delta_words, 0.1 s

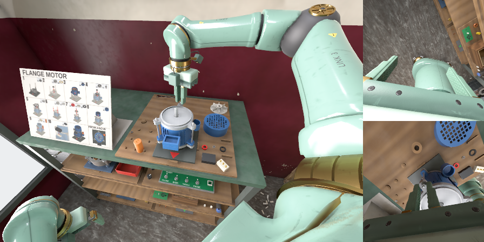R -3 282 429, 0 100 0, 82 0 -58, 15. L -334 575 69, 0 100 0, 83 0 56, 110. Base. Head -34 43. Camera 1324, 0 68 74, 100 0 0

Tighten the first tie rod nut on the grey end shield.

R down 1 near 1 ccw 28 B500500500
